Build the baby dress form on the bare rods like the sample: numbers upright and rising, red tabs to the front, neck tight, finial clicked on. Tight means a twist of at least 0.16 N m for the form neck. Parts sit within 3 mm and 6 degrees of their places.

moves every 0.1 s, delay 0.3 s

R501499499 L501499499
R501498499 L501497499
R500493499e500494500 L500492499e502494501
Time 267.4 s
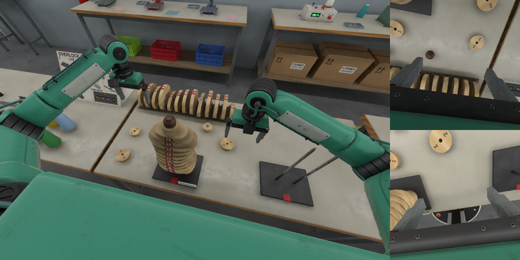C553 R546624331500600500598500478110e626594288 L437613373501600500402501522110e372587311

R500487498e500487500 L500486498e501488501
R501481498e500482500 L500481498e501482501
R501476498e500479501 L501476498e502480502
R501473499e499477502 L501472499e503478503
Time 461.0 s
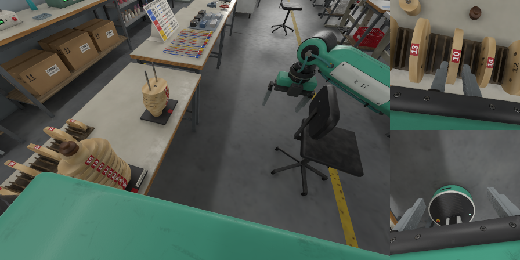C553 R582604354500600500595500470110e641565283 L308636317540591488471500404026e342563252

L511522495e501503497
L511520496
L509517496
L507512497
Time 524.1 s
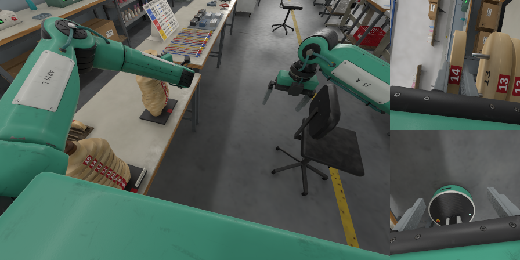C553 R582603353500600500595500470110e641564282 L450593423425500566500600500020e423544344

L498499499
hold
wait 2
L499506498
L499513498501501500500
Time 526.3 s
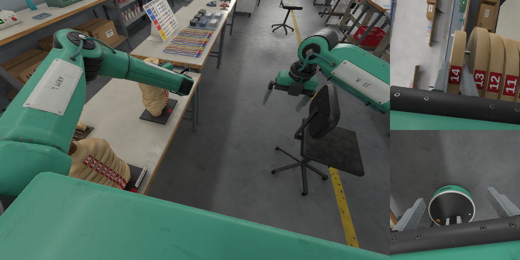C553 R582603354500600500595500470110e641564282 L449603423426500567500600500020e424550345

L501502499
L508502496
L517501494
L526501491
L529501490
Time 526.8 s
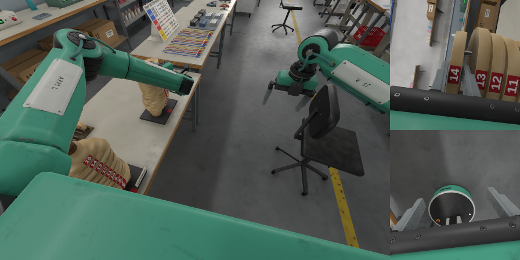C553 R582603354500600500595500470110e641564282 L450603424425500567500600500024e425550345

L521498490499501500500
L509496489498501499500e508490500
L496494483495503498500e495479498
L487491476492505497500e478475495
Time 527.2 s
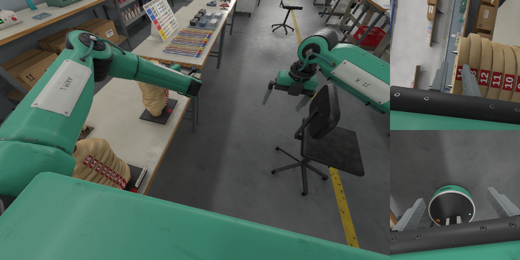C553 R582603353500600500595500470110e640564282 L459603420426500567500600500026e430551345

L476490469489507497500
L468488465487508496500
L463489463485508495500
L461491463484509494500e433483471
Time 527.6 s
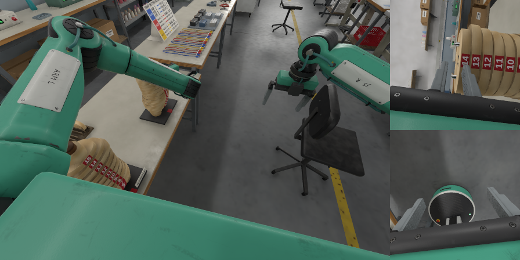C553 R582603353500600500595500470110e641564282 L457601412430508571502600491026e427543344

L459494465483509494500e430490465
L457497467483509494500
L457501471483510494500e432505453
L457505474483510494500e431525447
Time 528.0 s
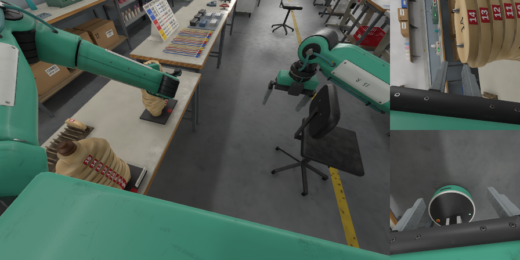C553 R582603354500600500595500470110e641564282 L442596397441529576506595469026e402533335

L457509479484510494500e436536443
L454512482484510494500e444533439
L454516487485509494500e457526443
L454520490485509494500e467527447
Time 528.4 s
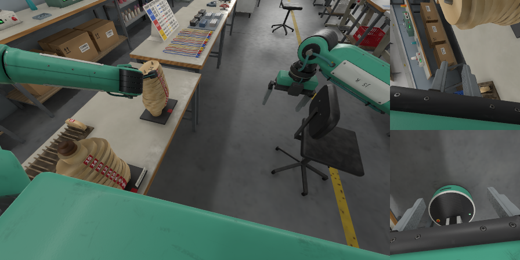C553 R582603354500600500595500470110e641564282 L425598386455552573508584446026e372536315

L452524494484510494500
L452526497484510494500
L452526499484509494500
L452526500485509494500
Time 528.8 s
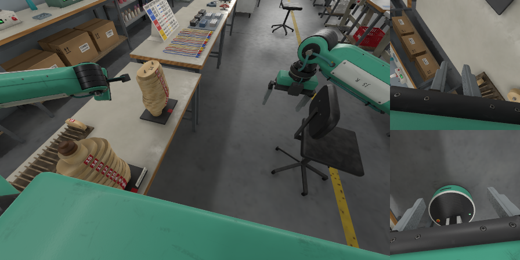C553 R582603354500600500595500470110e641564283 L405605382470571564506568427026e352549290

L453525500485510493500
L452526499485510493500
L452525500485510494500
L452524500485510494500
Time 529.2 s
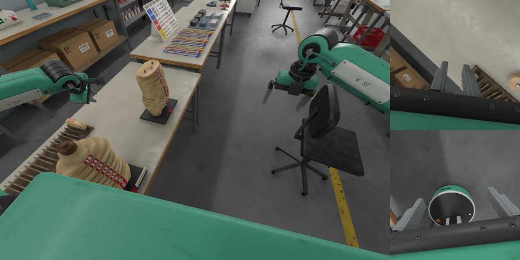C553 R582602354500600500595500470110e641564283 L384617382486586549500550413026e346555275

L452524500485510494500
L452523500485510494500
L452523501485510494500
L453522501486510494500
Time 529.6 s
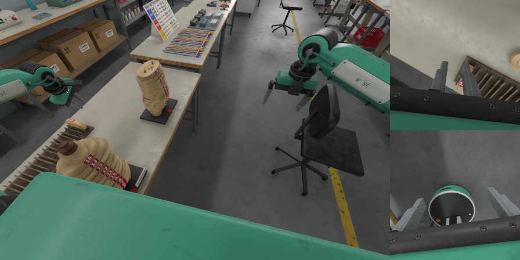C553 R582602354500600500595500470110e641564283 L363628383501596530491530405026e346556275

L456519501487509495500
L463515501489508496500
L473510500492506497500
L482506499495504498500
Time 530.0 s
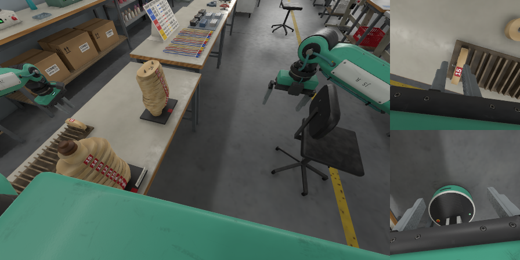C553 R582602354500600500595500470110e641564282 L343639383513599507478510403026e351555289

L491502499
L497500499499500500500
L500498498
hold
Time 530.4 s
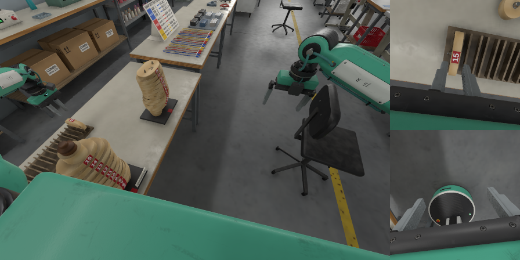C553 R582603354500600500595500470110e641564282 L333644384518598496471501404026e361560305

L501499498500500501507e504498503
L503506497
L507513496
L508520495
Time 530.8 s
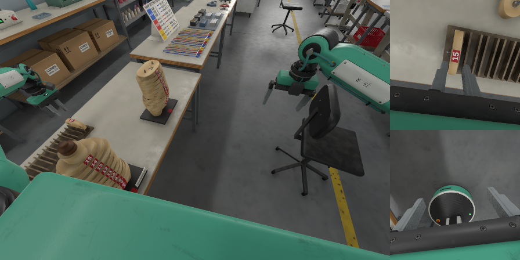C553 R582603354500600500595500470110e641564282 L332644384518598495471500404029e362561307

L508522496
L507524497
L506523497
L505519498
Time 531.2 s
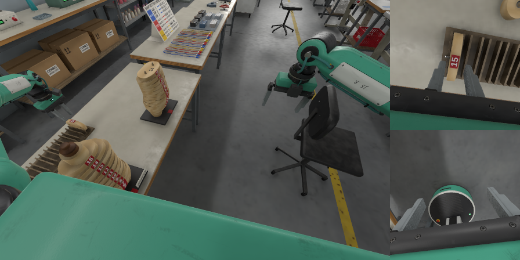C553 R582604354500600500595500470110e641565282 L334652383518598495471500404033e363564307

L504514497
L503507498
hold
hold
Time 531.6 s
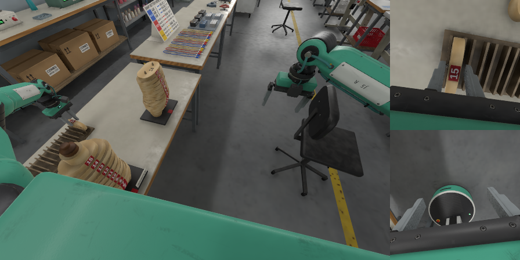C553 R582604354500600500595500470110e641565282 L336662382518598495471500404033e365569308

hold
hold
hold
L502497498
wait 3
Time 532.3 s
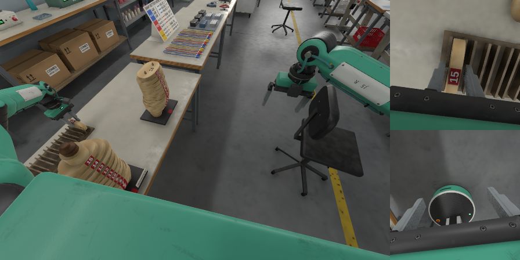C553 R582604354500600500595500470110e641565282 L337664382518598495471500404033e365570309

L501498499500500500467
hold
hold
hold
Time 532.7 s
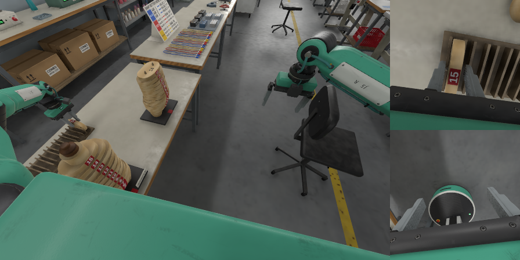C553 R582604354500600500595500470110e641565282 L337663382518598495471500404033e365570308

L501496498
L500489499
L498480500
L497472500
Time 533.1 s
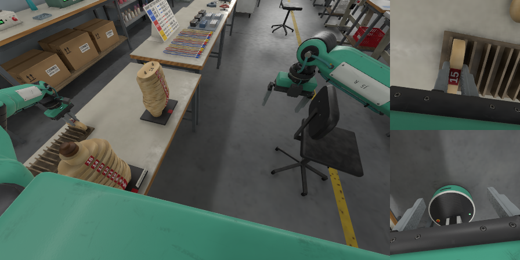C553 R582604354500600500595500470110e641565282 L337663382518598495471500404019e365570309

L497466500
L501462501502498502500
L508460503504496504500
Re498502502 L517460505507494506500e482475475
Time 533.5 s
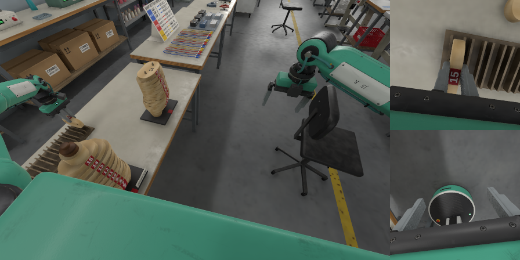C553 R582604354500600500595500470110e641565282 L336655383518598495471500404019e363566307

L525461507509492507500
L532462508511490508500
L535465508512490508500
L537465508512489509500
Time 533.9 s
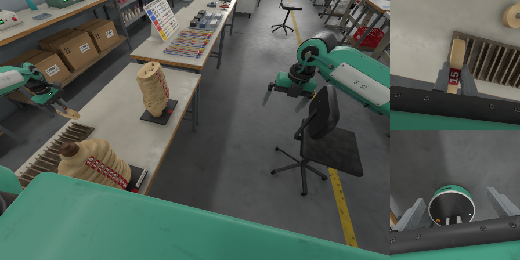C553 R582604354500600500595500470110e642566282 L340639385511599503477505403019e356557298

L536465507512489509500
L537465506512489508500
L537465505513488508500
L538466504512488508500
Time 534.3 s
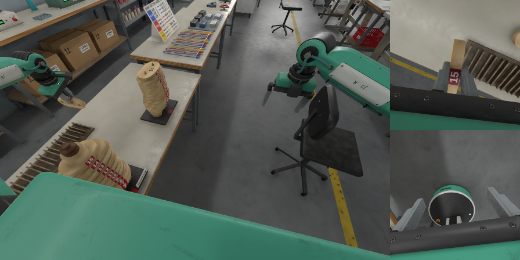C553 R582605354500600500595500470110e641566282 L354624389496598521491520402019e350553286

L539466503513488507500
L539466501513488507500
L539466500513488506500e507489514
L541466498513488506500e509486518
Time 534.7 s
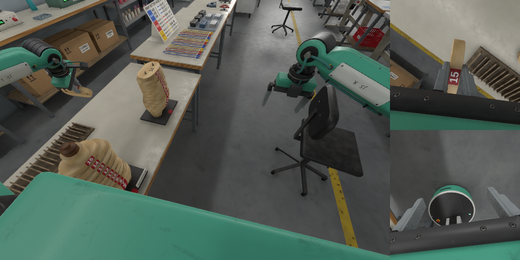C553 R582605354500600500595500470110e641566282 L370610391479591536504538407019e349552283

L542467496513488505500e512485522
L542469495513488505500
L542470495514488504500
L542476497514488504500
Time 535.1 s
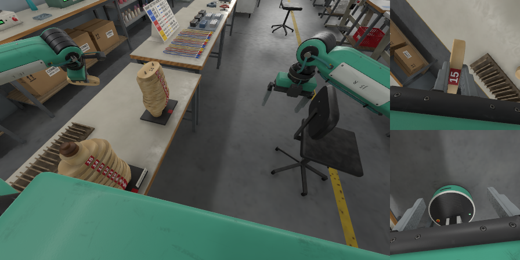C553 R582604354500600500595500470110e641566282 L386596391464580548515555418019e351548287

L540481501514488505500
L539486507515489506500e534481542
L538491511514490507500
L537495516514490509500
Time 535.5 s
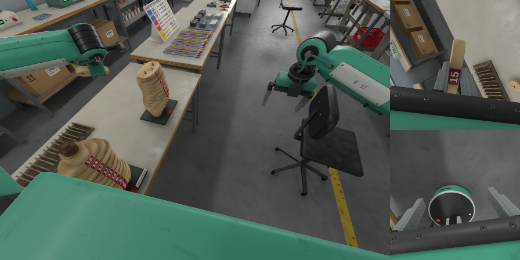C553 R582604354500600500595500470110e641566282 L404585390451567555525572435019e357542298

L535500519514490509500
L534503522514491509500
L533506523513491509500e556501540
L533509525513491510500e564498538
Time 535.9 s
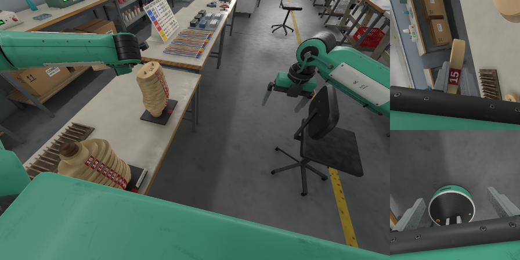C553 R582604354500600500595500470110e641566282 L419582396435549559524586455019e372536316

L532510527513491511500e566504534
L531512529513492511500e566514530
L530515530513492510500e567519525
L526514528511493509500e565519519
